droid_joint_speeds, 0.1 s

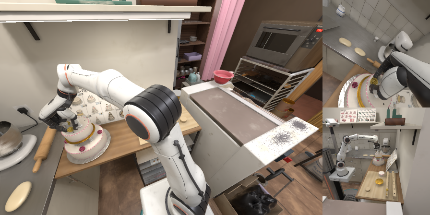R joints -34 18 80 13 73 -85, 507 451 1152, 0 0 -100, 3 100 0, 12, tips 22 42 176, 22 86 178, 10 64 89, -14 60 80, -31 59 72. Torso joints 525. Base. Camera 20 129 1599, 70 -26 -66, -35 -94 0

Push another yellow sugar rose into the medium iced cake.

[-0.01, -0.01, 0.06, 0.03, -0.05, -0.01, 1.00, 0.000, 0.000, 0.000, 0.000, 0.000, 0.000, 0.000, 0.000, 0.000, 0.000, 0.000, 0.000, 0.000, 0.000, 0.000, 0.000, 0.000, 0.000, 0.00]
